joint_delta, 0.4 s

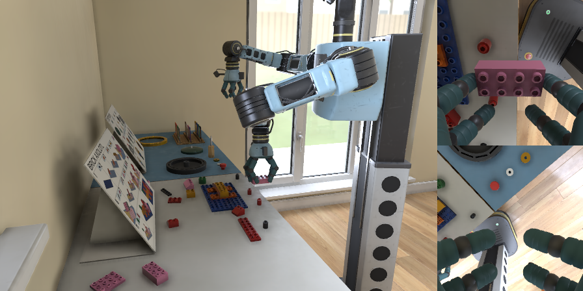R joints 84 75 -71 112 -87 103 -33, 421 -338 318, 0 0 -100, -34 -94 0, 22, tips 19 -19 109, 19 19 109, -19 20 109, -19 -20 109. L joints 72 11 -107 105 -110 83 -62, 294 -5 74, -4 13 -99, -95 -32 0, 59, tips 19 37 131, 19 -38 131, -19 -24 130, -19 24 130. Torso joints 712. Base. Camera 331 1117 511, 10 -96 -27, -99 -10 -1

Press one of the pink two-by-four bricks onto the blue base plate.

R499510501506503498497501t500500500m500500500r500500500 L500495500501500503506484t500486498i500523496m500509498r500490498 B586554499
